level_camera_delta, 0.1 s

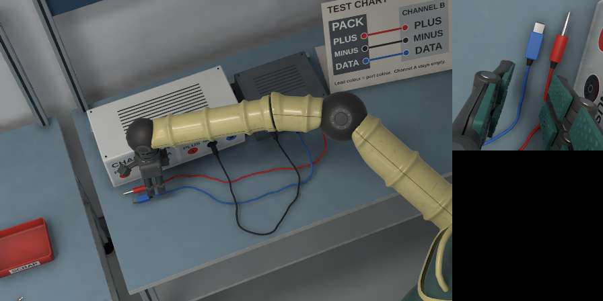R -321 1770 979, -4 100 -1, -23 0 97, 39. Camera 1850, -6 85 52, 100 7 0

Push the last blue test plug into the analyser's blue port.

R480518492501497497485
